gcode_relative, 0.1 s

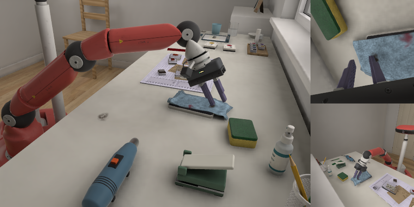R 504 585 786, 42 33 -85, -67 -52 -53, 30. Camera 1025 84 1134, -78 42 -47, 45 89 3

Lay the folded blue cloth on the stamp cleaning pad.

G91 G1 X-4.2 Y-2.6 Z12.1
